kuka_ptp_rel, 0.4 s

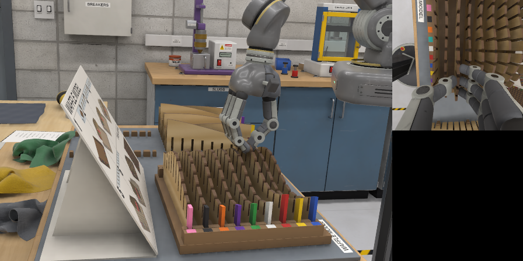R joints -12 31 42 124 -49 35 50, 363 357 134, 6 11 -99, 91 40 10, 0, tips 0 -12 175, 30 11 178, 0 11 177, -30 11 177. Torso joints 863. Base. Camera 275 1353 428, 20 -94 -27, -98 -21 5

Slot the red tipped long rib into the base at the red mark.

PTP_REL {A1 0.21, A2 0.12, A3 -0.19, A4 0.24, A5 -0.03, A6 -0.67, A7 -0.02}
SET_thumb({thumb_x 0.0, thumb_y -19.4, thumb_z 11.9})
SET_index({index_x 0.0, index_y 11.2, index_z 5.4})
SET_middle({middle_x 0.0, middle_y 9.3, middle_z 4.7})
SET_ring({ring_x 0.0, ring_y 10.3, ring_z 5.1})
